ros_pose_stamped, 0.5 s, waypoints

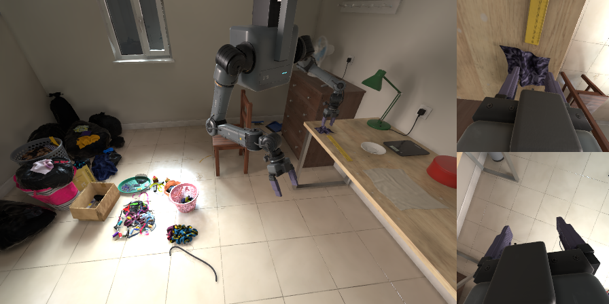R 445 -249 983, 57 0 -82, 0 -100 0, 94. L 139 607 876, 0 0 -100, -54 -84 0, 55. Base. Camera 764 -789 1607, -65 47 -60, 59 81 0
right_pose: {position: {x: 0.4453, y: -0.2493, z: 0.9833}, orientation: {x: -0.955, y: -0.001, z: -0.297, w: 0.001}}
right_gripper: {position: 0.0940}
left_pose: {position: {x: 0.1387, y: 0.6073, z: 0.8763}, orientation: {x: 0.960, y: -0.279, z: -0.002, w: 0.000}}
left_gripper: {position: 0.0546}
base: {forward: 0.0000, left: 0.0000, turn_left: 0.000}

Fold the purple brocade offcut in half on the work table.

right_pose: {position: {x: 0.4452, y: -0.2493, z: 0.9833}, orientation: {x: -0.955, y: -0.001, z: -0.297, w: 0.001}}
left_pose: {position: {x: 0.1335, y: 0.5857, z: 0.8357}, orientation: {x: 0.949, y: -0.315, z: 0.001, w: -0.006}}
left_gripper: {position: 0.0247}
base: {forward: 0.0004, left: 0.0003, turn_left: 0.000}
